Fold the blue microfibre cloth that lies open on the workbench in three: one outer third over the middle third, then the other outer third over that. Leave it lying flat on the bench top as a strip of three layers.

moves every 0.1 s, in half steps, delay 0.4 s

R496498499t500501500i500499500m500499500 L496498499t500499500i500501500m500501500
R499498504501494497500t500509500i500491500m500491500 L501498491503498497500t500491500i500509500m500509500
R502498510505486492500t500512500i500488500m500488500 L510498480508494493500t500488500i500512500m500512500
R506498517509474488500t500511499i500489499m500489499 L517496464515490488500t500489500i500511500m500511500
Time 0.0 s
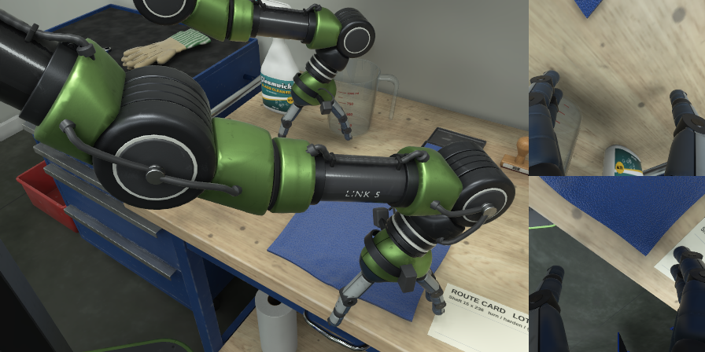C540 R534639343500600500599500514126t500425646i512574647m488574647e470553334 L518639453500600500401500485126t500575645i512426647m488426647e454553444

R508498523511464483500t500510499i500490499m500490499 L524496453519486487500t500489500i500511500m500511500
R506494530512454481500t500511500i500489500m500489500 L526494444522480484500t500489500i500511500m500511500
R504492535512448481500t500512500i500488500m500488500 L529490439524474479500t500489500i500511500m500511500
R497488539512442481500t500512500i500488500m500488500 L526486437525468474500t500489500i500511500m500511500
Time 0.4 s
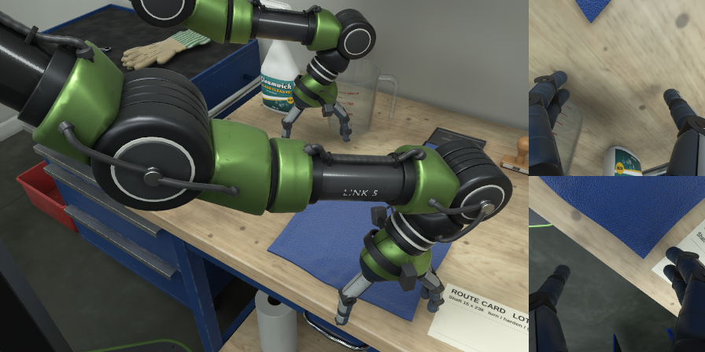C540 R534639345502600502598497519111t500435646i512563647m488563647e470554335 L519640451502600503401503483112t500565646i512436647m488436647e454554443

R492482541510436480500t500512500i500488500m500488500 L521482441522460473500t500489500i500511500m500511500
R479478542508430482500t500512500i500488500m500488500 L517476453520450474500t500489500i500511500m500511500
R467474544505426483500t500512500i500488500m500488500 L514472467518440472500t500489500i500511500m500511500
R456474543502424487500t500512500i500488500m500488500 L507468485513428472500t500489500i500512500m500512500
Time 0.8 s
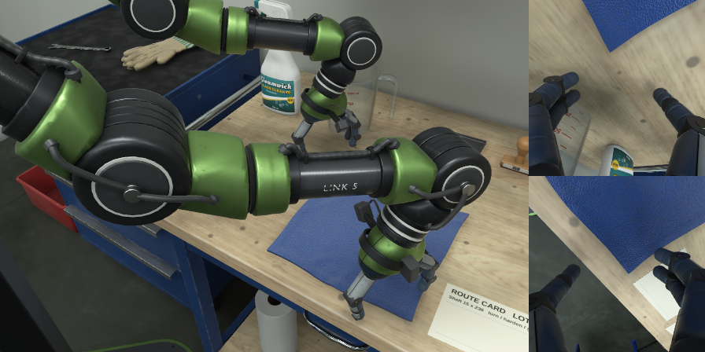C540 R536639350511599511588485545084t500449645i512550647m488550647e463559336 L525639442511598518405516472086t500552646i512449647m488449647e452556436

R446472545498424490500t500504500i500497500m500497500 L501466502509418473500t500499500i500501500m500501500
R438472546495424493500t500512497i500491498m500491498 L494464519504408475500t500492498i500507499m500507499
R430472547492422496500t500503500i500498500m500498500 L488464532497402475500t500495500i500505500m500505500
R425474546490422497500t500510498i500492499m500492499 L484468538492398477500t500493499i500506499m500506499
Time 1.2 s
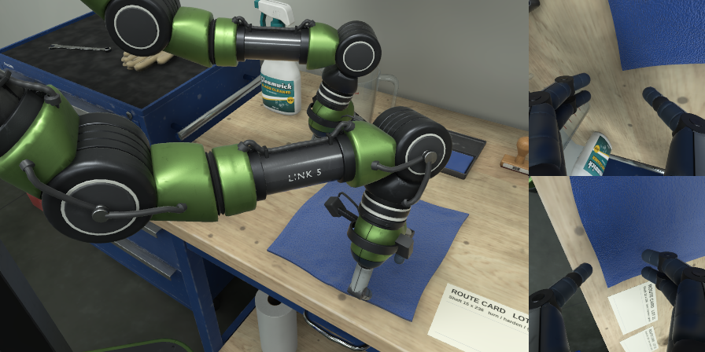C540 R533635358515597521560474576055t500463646i512536647m488536647e453566337 L528634434518592535422535448059t500539646i512462647m488462647e447560430

R423476547489422498500t500499501i500500501m500500501 L479474537486398479500t500485496i500512497m500512497
R425480546487424498500t500497501 L482480528482402481500t500496499i500504499m500504499
R430484547487424498500 L485486516479406482500t500503501i500498501m500498501
R434488547486426497500 L489490500476414481500
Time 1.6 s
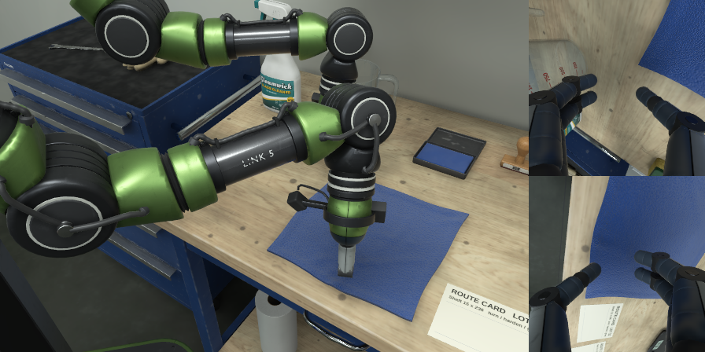C540 R522630366507597524518475595040t500472645i512529646m488529646e441572338 L528628438510589545467545417045t500531645i512469647m488469647e442564431

R440490545488426496500 L495494487472420482500
R445490543487430494500 L499496473472430482500
R450490539487434494500 L503496467470438483500
R457492535487440492500 L505498462473448484500
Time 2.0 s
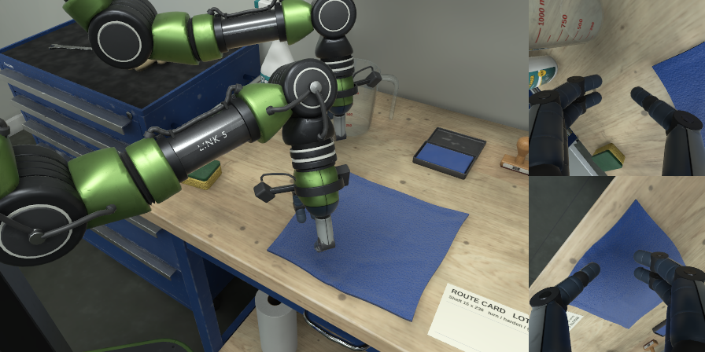C540 R509627374499598518472483594041t500471645i512528647m488528647e431576339 L525625442495593536525536410037t500527645i512473646m488473646e437567435

R463492533487444492500 L507496461473454484500
R470494528489452493500 L506496464476462487500
R477494523492460495500 L506496468479470489500
R484496514494474496500 L504496477487480492500
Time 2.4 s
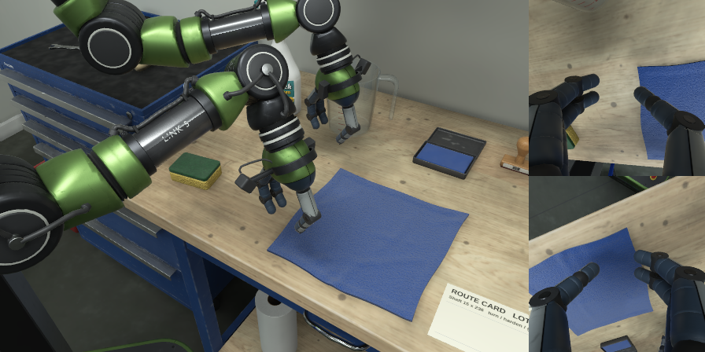C540 R500626381497600508435492576041t500470645i512528647m488528647e423577338 L525625437494598517563517424041t500529645i512471647m488471647e431570436

R490498508497486497500
hold
hold
hold
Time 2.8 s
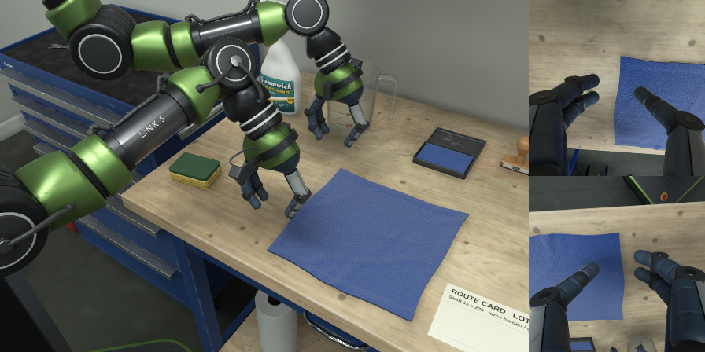C540 R495624386499600501416499554041t500470645i512528647m488528647e418578337 L527625431499600502579502439041t500529645i512471647m488471647e427572436

hold
hold
R495498498 L496498499
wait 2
L497498499
hold
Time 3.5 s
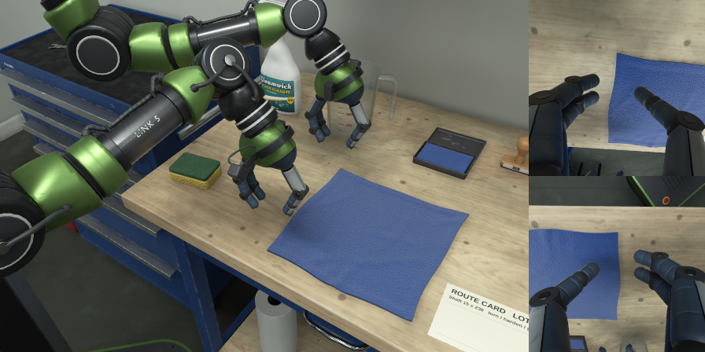C540 R495625387500600500414500551041t500470645i512528647m488528647e417579336 L527624430500600500581500441041t500529645i512471647m488471647e426573436

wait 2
R497510499e503512501 L497510499e503510501
R497526499e503528501 L497526499e503528501
R497546499e503544501 L497544499e503544501
R500554500e503552501 L497554499e503550501
R500554500e503552501 L499554498e503552501
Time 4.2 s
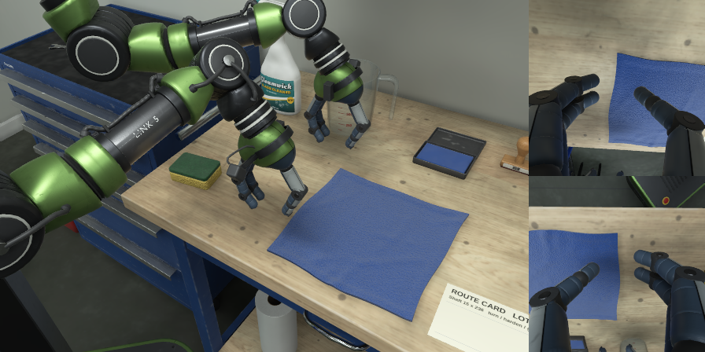C540 R494624387500600500414500551041t500470645i512528647m488528647e417579336 L527624430500600500581500441041t500529645i512471647m488471647e426573436

R499544498e503550501 L497544499e503550501
R497526499e503534501 L497526499e503534501
hold
hold
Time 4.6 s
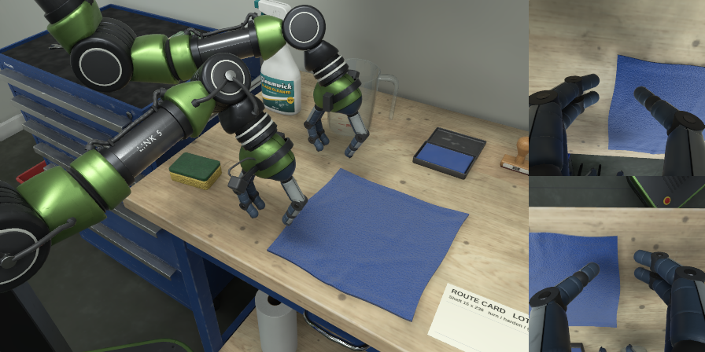C540 R494631387500600500414500551041t500470645i512528647m488528647e417585336 L526631430500600500581500441041t500529645i512471647m488471647e426579436

hold
hold
R499502498 L499500498
R502506499 L501504497
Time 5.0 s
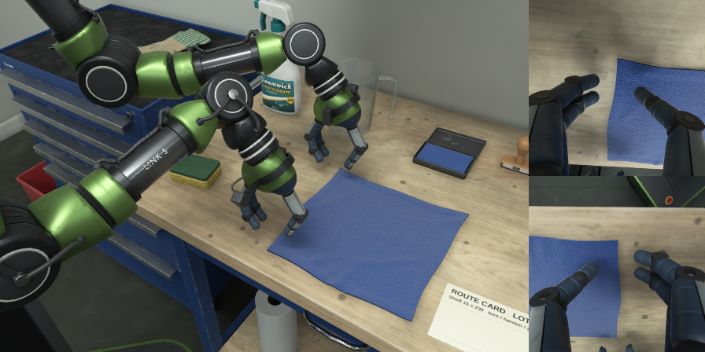C540 R494637387500600500414500551041t500470645i512528647m488528647e417592336 L527637430500600500581500441041t500529645i512471647m488471647e426586436

R502510499 L503508497
R502512499 L503512497
R504512499 L503512497498500501500
R504512499 L503512497
R504512499 L504512499
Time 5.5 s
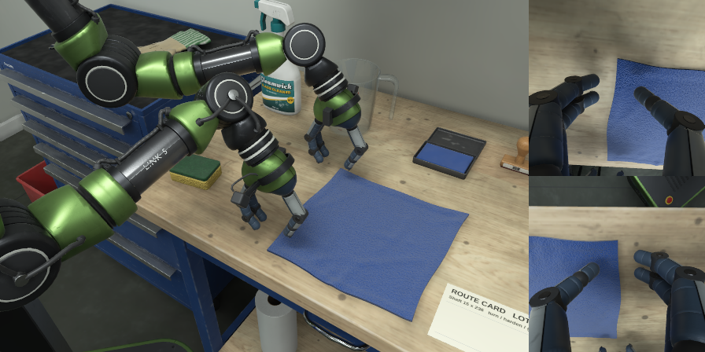C540 R495637386500600500414500551041t500470645i512528647m488528647e417592336 L527637430500600500581500441041t500529645i512471647m488471647e426586436

R504512499 L504510499
R502512499 L501512497
R502512499502498499500 L499512498
R500512500 L499512498
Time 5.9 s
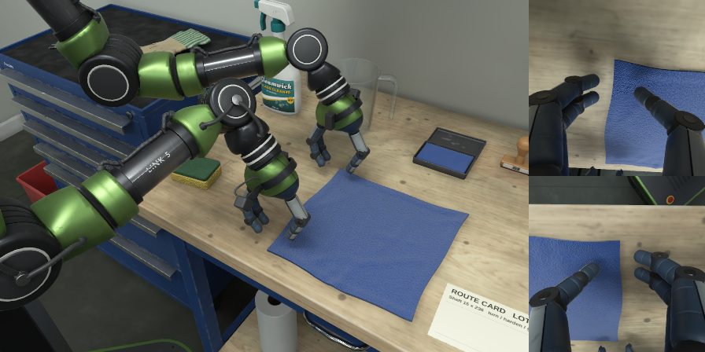C540 R495640387500600500414500551041t500470645i512528647m488528647e418591337 L527640429500600500581500441041t500529645i512471647m488471647e427585436

R499512498 L499510498
R497512499500500500500 L497512499
R497512499 L497512499
R497512499 L497512499
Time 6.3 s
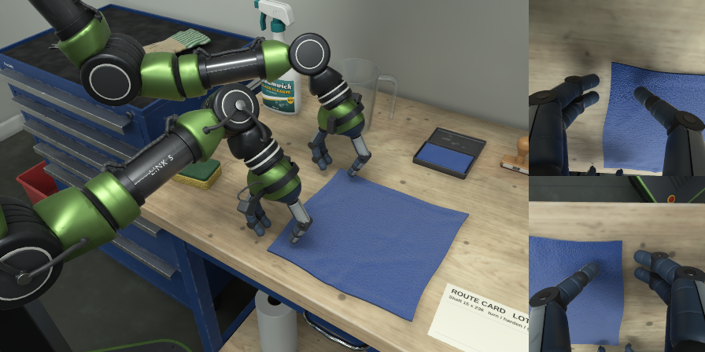C540 R496642387500600500414500551041t500470645i512528647m488528647e418591337 L528642429500600500581500441041t500529645i512471647m488471647e428585436

R498512501 L498510501
R497512499 L498510501
R497512499 L497512499
R497512499 L499512498
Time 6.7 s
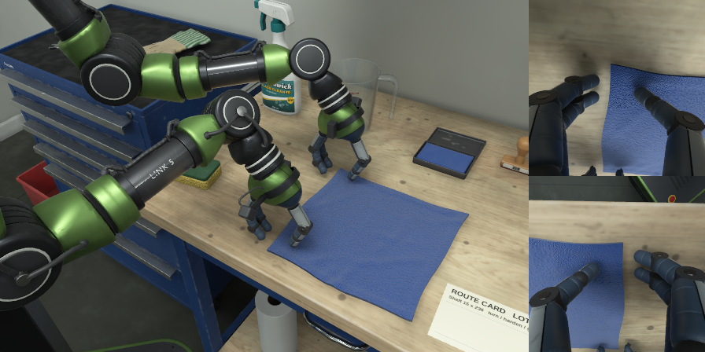C540 R496644387500600500414500551041t500470645i512528647m488528647e418591336 L528644429500600500581500441041t500529645i512471647m488471647e428585436

R497498499 L497498499
Lt500502501
hold
hold
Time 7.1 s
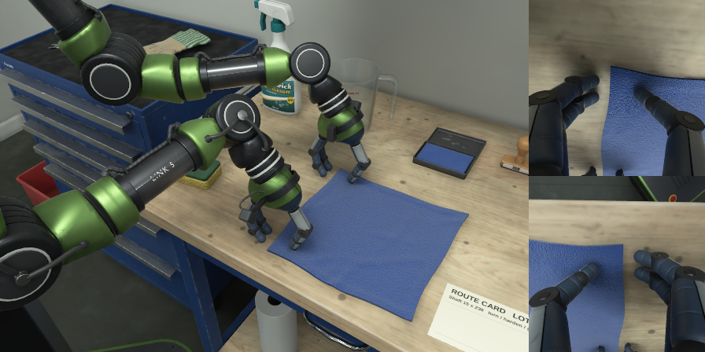C540 R496646387500600500414500551041t500470645i512528647m488528647e418591337 L528646429500600499581500441041t500529645i512471647m488471647e428585436

hold
hold
hold
R499502498 L499502498
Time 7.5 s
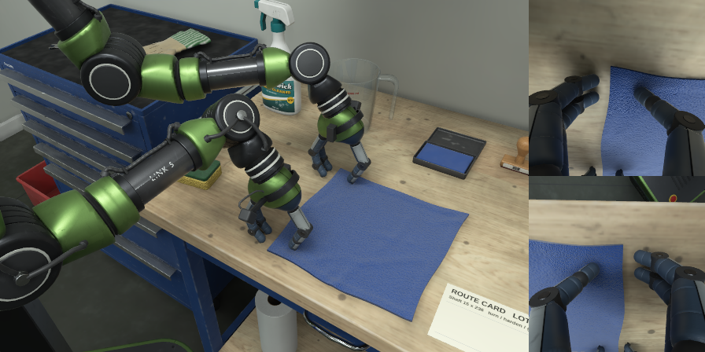C540 R496646387500600500414500551041t500470645i512528647m488528647e418591337 L528646429500600499581500441041t500530645i512471647m488471647e428585436

R499504498 L499504498t500501500
hold
L497504499
R498504501t500499501 Lt500502501
Rt500504500i500495500m500495500 Lt500496500i500505500m500505500
Rt500505500 L497504499
Ri500495500m500495500 Lt500495500i500505500m500505500
R497504499t500505500i500495500m500495500 Lt500495500i500505500m500505500
Rt500505500i500495500m500495500 Li500505500m500505500
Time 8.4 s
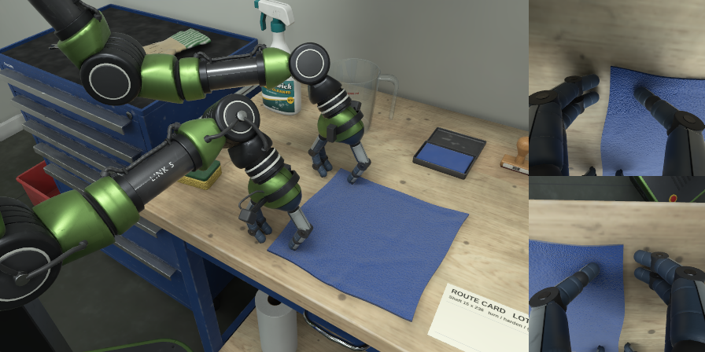C540 R496646387501600500414501551041t500470645i512528647m488528647e418591337 L528646429500600499581499441041t500529645i512471647m488471647e428585436

Rt500505500i500495500m500495500 Lt500495500i500505500m500505500
Rt500505500i500495500m500495500 Li500505500m500505500
Rt500505500i500495500m500495500 L496506501t500496500i500505500m500505500
Rt500505500i500495500m500495500 Lt500496500i500505500m500505500
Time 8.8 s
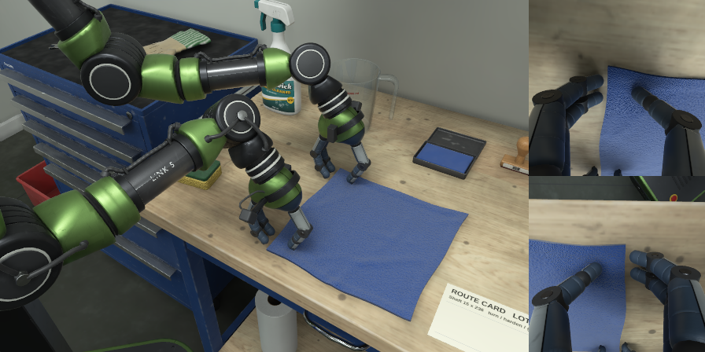C540 R497646387501600500414501551032t500474645i512523647m488523647e418591337 L529646429500600499581499441032t500526645i512477647m488477647e428585436

Rt500505500i500495500m500495500 Lt500496500i500505500m500505500
R497506499i500495500m500495500 L496504501t500496500i500505500m500505500
Rt500504500i500495500m500495500 Lt500496500i500505500m500505500
Rt500504500i500495500m500495500 L496506501t500496500i500505500m500505500
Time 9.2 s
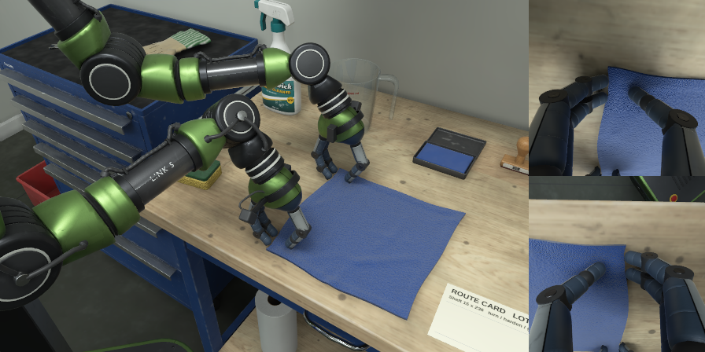C540 R497646386501600500414501551022t500478645i512517647m488517647e418591337 L529646429501600499581499441022t500522645i512483647m488483647e428585436

R496504501t500499501i500495500m500495500 Lt500496501i500505500m500505500
Ri500494500m500494500 Lt500496501i500505500m500506500
Rt500498500i500494499m500494499 Lt500501501i500506500m500506500
Ri500494499m500493499 L494506502t500502500i500506500m500506500
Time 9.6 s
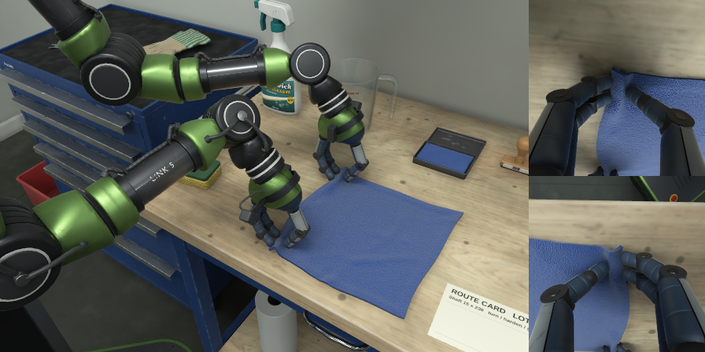C540 R497646386501600500414501551012t500482645i512511647m488511647e418591337 L529646429500600499581499441013t500519645i512488647m488488647e428585436

Rt500502500i500498499m500497499 Li500506499m500506499
Rt500511497i500493497m500492496 L496506501t500492497i500505497m500505497
Rt500519492i500488493m500486492 Lt500483494i500510494m500510494
R497506499t500523489i500484491m500481490 Lt500476489i500515491m500515491
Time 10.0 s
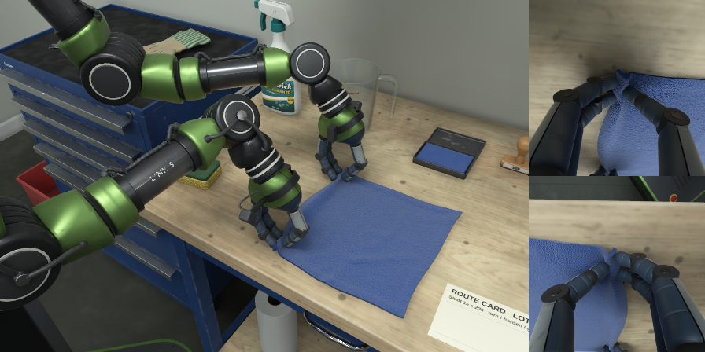C540 R496646387501600500414501551007t500482645i512506647m488506647e418591337 L529646429501600499581499441005t500516646i512493647m488494647e428585436

Lt500478489i500516491m500516491
Rt500519491
Rm500485492 L496506501t500479490m500515492
hold
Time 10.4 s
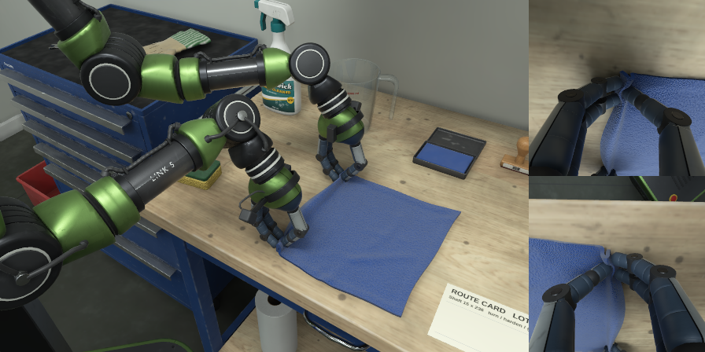C540 R496646387501600500414500551000t500486644i512502646m488503646e418591337 L529646429500600499581499441000t500514644i512497646m488498646e428585436

hold
hold
R497504499
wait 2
R492494503 L493494505
R487480505 L488482507
R479468512 L479468514
R471458519 L471458519
R459456528 L459456528
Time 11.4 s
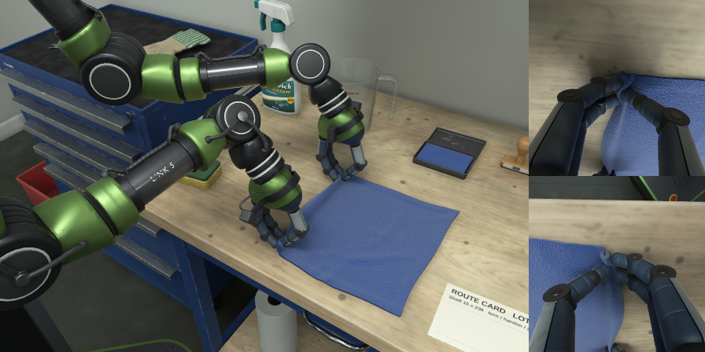C540 R497646387501600500414500551000t500487643i512502645m488502645e418591337 L529646429500600499581499441000t500513644i512497646m488498646e428585436

R450458533 L449458535
R440464539 L443466542
R437472542 L440472545
R438480541 L441480543
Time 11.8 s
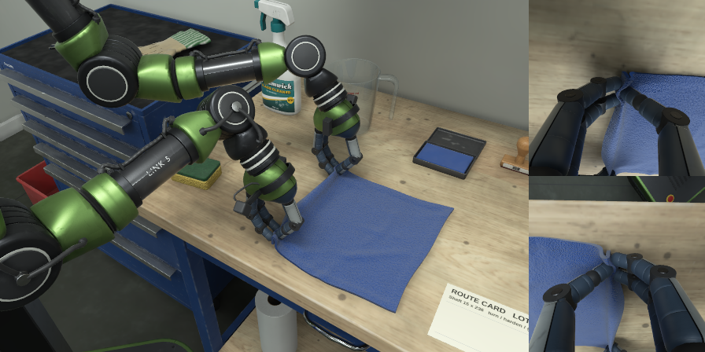C540 R494642389500600500414500551000t500487643i512502645m488502645e417592337 L526642431500600500581500441000t500513644i512497646m488498646e425586436

R446488534 L448486538
R463492522 L464492524
L483496511
hold
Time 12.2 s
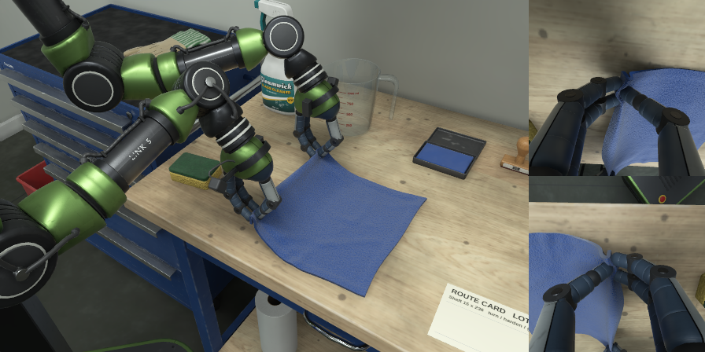C540 R484635395501600500414500551000t500487643i512502645m488502645e415592337 L516636438500600499581500441000t500513644i512497646m488498646e417589437

hold
R499500498
hold
hold
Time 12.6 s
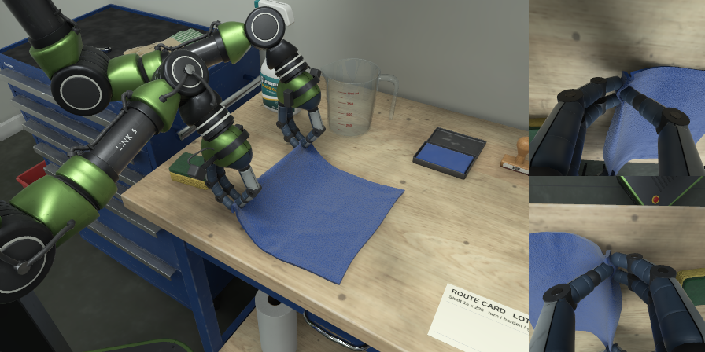C540 R477634400501600500414500551000t500487643i512502645m488502645e414592338 L510634443500600499581500441000t500513644i512497646m488498646e411590438

R514498486505500507500 L515498488504498505500
R533500473509500514500 L532500476509498512500
R555506459516500522500 L554506461516498522500
R567516450520500527500 L566514453521500529500
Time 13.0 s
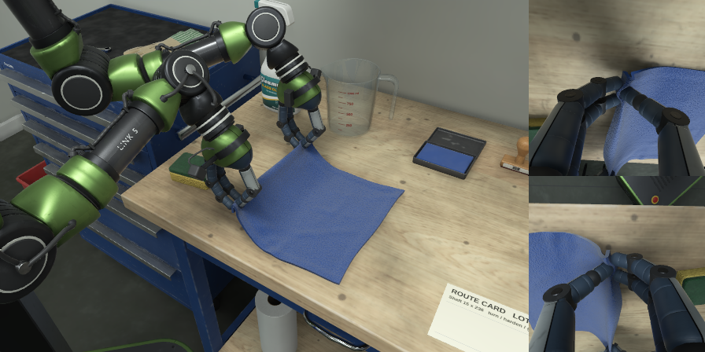C540 R477634400500600500414500551000t500487643i512502645m488502645e414592338 L510634443500600500581500441000t500513644i512497646m488498646e411590438

R568528448524500530500 L568526452524500532500
R561538450524500532500 L562534454524500530500
R545544460520500527500 L547538464520500527500
R532538471516500522500i500485492 L531534474516500520500t500481491i500516492
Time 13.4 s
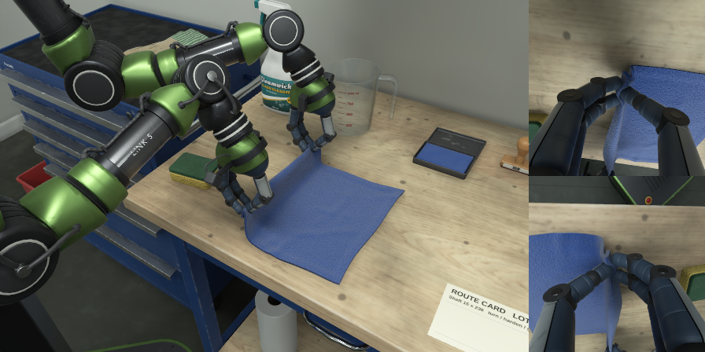C540 R483635396491599506414489550000t500487643i512502645m488502645e416591338 L516635439491599505581511442000t500513644i512497646m488498646e419588438

R517526483510500511500t500510495i500495496m500495496 L516520486t500489494i500506495m500505495
R507510491t500495500i500513500m500513500 L508508493t500505500i500488500m500487500
Rt500484502i500522501m500520501 L501500497502500499500t500517502i500479500m500475501
R499498498500500500500t500481503i500522501m500522501 Lt500520503i500478501m500475501
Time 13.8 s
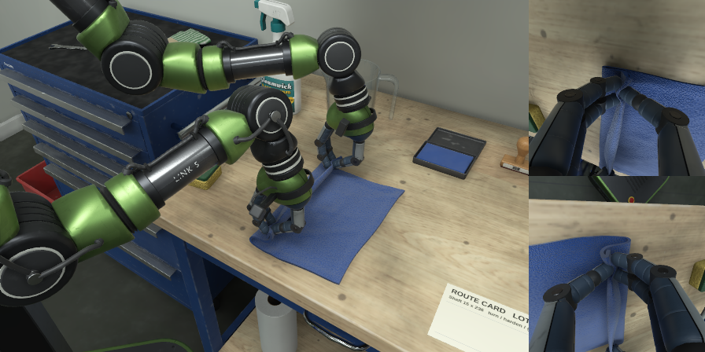C540 R494641389473594519418467547000t500487643i512502645m488502646e422591337 L526641432473594518577533445000t500512644i512497646m488498646e439579433

Ri500518501m500518501 Li500483501
Rt500494500i500509500m500510500 Lt500506500i500491500m500493500
Rt500498500 Lt500502500
Ri500501500 Li500499500
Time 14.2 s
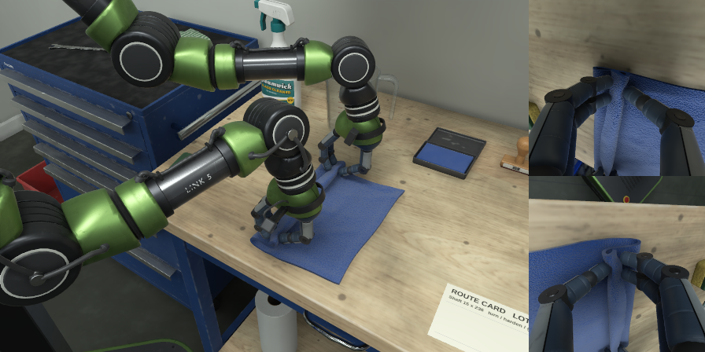C540 R495643387470593522419463546020t500479644i512516646m488516646e425590337 L528643431470593521576537446022t500521645i512483646m488482646e445575432

R503496497t500499501 L502494495
R510490492 L509488490498500501500t500502500
R518480485497500497500 L519480482497500497500
R525474480493502492500 L526472478494500494500t500501500
R535470473489504487500 L537468472491500486500t500499500
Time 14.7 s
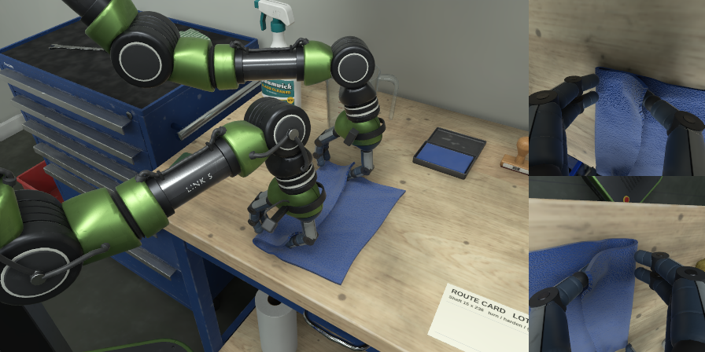C540 R496643387470593522419463546041t500470645i512529646m488529646e425590337 L528643431470593521576537446041t500529645i512471647m488471646e445575432

R547470466487506481500 L547468464487500481500
R561476457484506480500 L558476456486500478500
R571484449481506477500 L568484448483500476500
R573494448481506477500 L572494446483500476500
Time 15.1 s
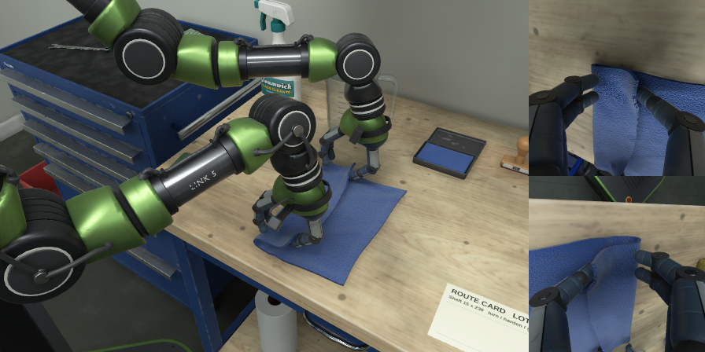C540 R499641385471594521419465547043t500469646i512529646m488529646e426590337 L531641428471594520576535446043t500531645i512471647m488471646e447573431

R567504450482508479500 L568504448484500478500
R556510461484508480500 L555510457486500478500
R542514470485506482500 L542512468487500481500
R525512480488504485500 L523510481490498484500
